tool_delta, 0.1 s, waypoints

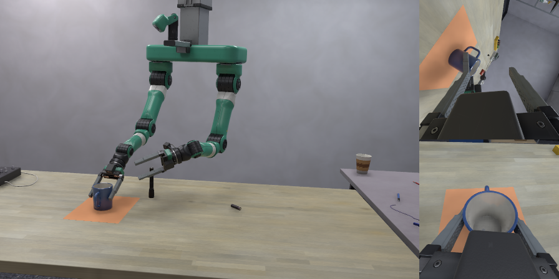R -420 528 1450, -22 60 -77, -96 0 28, 80. L -266 415 1451, -88 30 -37, -5 -83 -56, 80. Base. Camera 585, 1 19 98, 100 -3 0

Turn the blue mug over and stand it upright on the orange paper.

R481499475500500500499 L500500499501500500500 B500500500
